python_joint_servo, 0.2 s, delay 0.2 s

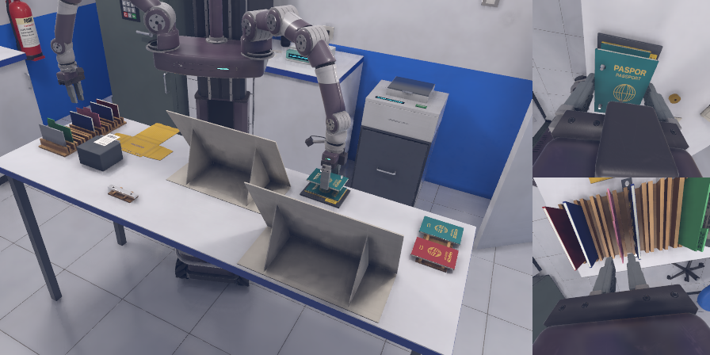R joints 84 44 30 86 5 25 22, 112 -568 143, 3 8 -100, 93 -36 0, 24. L joints 41 71 16 63 1 30 26, 418 503 64, 0 -1 -100, 93 -38 0, 87. Torso joints 857. Base. Camera 1700 408 915, -82 -8 -56, -12 99 3
right.servo_j([1.461, 0.761, 0.525, 1.495, 0.095, 0.438, 0.390])
right.gripper.move(0.024)
left.servo_j([0.723, 1.241, 0.281, 1.096, 0.012, 0.525, 0.449])
left.gripper.move(0.087)
torso.move(0.857)
base.move(0.000, 0.000, 0.000)

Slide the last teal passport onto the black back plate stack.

right.servo_j([1.459, 0.878, 0.539, 1.416, 0.107, 0.387, 0.380])
left.servo_j([0.723, 1.305, 0.273, 1.046, 0.014, 0.519, 0.449])
left.gripper.move(0.076)
